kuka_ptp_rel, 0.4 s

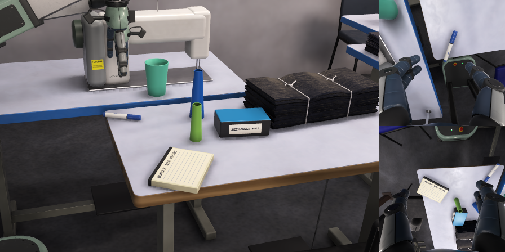R joints 1 114 103 0 -114 -91, 528 -182 322, 0 0 -100, 0 100 0, 126, tips 0 -75 146, 12 74 147, -12 74 147. L joints 0 97 129 0 -98 77, 594 171 181, -1 0 -100, -22 -98 0, 89, tips 0 56 146, 12 -49 147, -12 -49 147. Torso joints 605. Camera 330 -1423 744, 28 85 -44, 96 -29 3

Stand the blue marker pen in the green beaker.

L: PTP_REL {A1 -3.97, A2 -8.18, A3 26.4, A4 -0.20, A5 7.79, A6 -5.88}
L: GRIP(60.9)
L: SET_thumb({thumb_x 0.0, thumb_y -11.3, thumb_z 0.1})
L: SET_index({index_x 0.0, index_y 12.1, index_z 0.0})
L: SET_middle({middle_x 0.0, middle_y 12.1, middle_z 0.0})
